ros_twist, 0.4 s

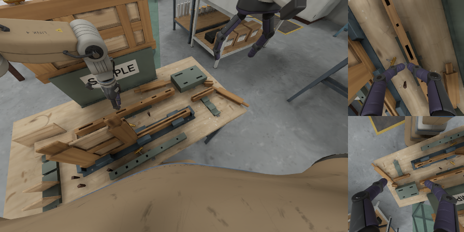R 382 -220 410, 2 0 -100, 0 100 0, 84, tips 0 -50 146, 0 50 147. L 459 218 134, 1 13 -99, 100 0 1, 4, tips 0 11 146, 0 -10 147. Base. Camera 98 -9 609, 48 -7 -88, -13 -99 0

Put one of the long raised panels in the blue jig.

right_twist: {linear: {x: 0.000, y: -0.003, z: -0.001}, angular: {x: 0.01, y: 0.00, z: 0.00}}
right_gripper: {position: 0.084}
right_thumb: {thumb_x: 0.000, thumb_y: 0.000, thumb_z: 0.000}
right_index: {index_x: 0.000, index_y: 0.000, index_z: 0.000}
left_twist: {linear: {x: -0.010, y: 0.076, z: 0.000}, angular: {x: -0.04, y: -0.02, z: 0.12}}
left_gripper: {position: 0.031}
left_thumb: {thumb_x: 0.000, thumb_y: 0.046, thumb_z: 0.000}
left_index: {index_x: 0.000, index_y: -0.045, index_z: -0.001}
cmd_vel: {linear: {x: 0.000, y: 0.001}, angular: {z: 0.002}}
